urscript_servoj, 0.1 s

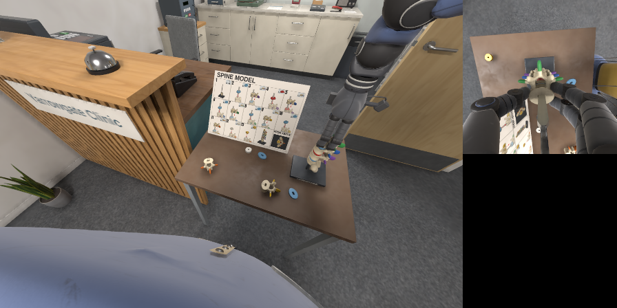R joints 138 26 -125 125 -60 28 6, 599 -103 200, 0 -5 -100, -100 5 0, 35, tips 0 -29 176, 15 28 178, -15 28 178. Torso joints 525. Base. Camera 124 29 575, 57 27 -78, 43 -90 0
servoj([2.3998, 0.4512, -2.1837, 2.1878, -1.0423, 0.4892, 0.1021])
rq_move(197)
set_thumb([0.000, -0.029, 0.176])
set_index([0.015, 0.028, 0.178])
set_middle([-0.015, 0.028, 0.178])
set_torso([0.525])
set_base([0.000, 0.000, 0.0000])

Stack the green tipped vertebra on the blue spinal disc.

servoj([2.3993, 0.4514, -2.1843, 2.1879, -1.0421, 0.4876, 0.1021])
rq_move(160)
set_thumb([0.000, -0.048, 0.181])
set_index([0.015, 0.050, 0.183])
set_middle([-0.015, 0.046, 0.183])
set_base([0.000, 0.000, -0.0003])
